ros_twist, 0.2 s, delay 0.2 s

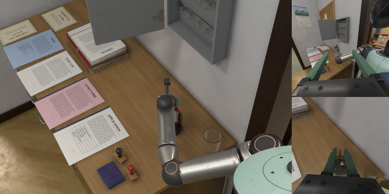R 411 -594 973, 2 -71 -70, -100 -5 2, 24. L 270 111 1347, 12 -99 -7, -99 -13 5, 80. Camera 221 444 2206, 18 -63 -75, -97 -22 -6

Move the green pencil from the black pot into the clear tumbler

right_twist: {linear: {x: 0.000, y: 0.000, z: 0.000}, angular: {x: 0.00, y: 0.00, z: 0.00}}
right_gripper: {position: 0.024}
left_twist: {linear: {x: 0.000, y: 0.000, z: 0.000}, angular: {x: 0.00, y: 0.00, z: 0.00}}
left_gripper: {position: 0.080}
